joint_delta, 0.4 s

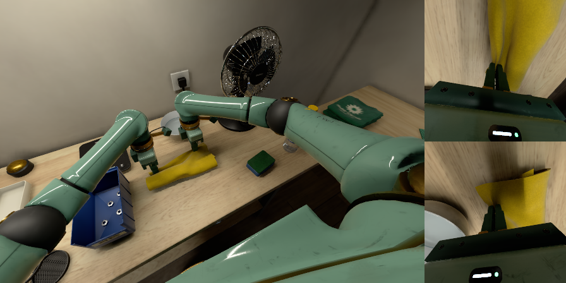R joints 69 22 -79 71 103 -105 -10, 518 -141 30, -7 -1 -100, -100 0 7, 4. L joints 58 3 -59 65 95 -126 5, 483 28 31, -14 0 -99, -99 -1 14, 4. Torso joints 404. Base. Head -25 50. Camera 115 -33 556, 58 -27 -77, -42 -91 0

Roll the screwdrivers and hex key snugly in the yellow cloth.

R499502503498498505497514 L501497501492494506492514 B500500500
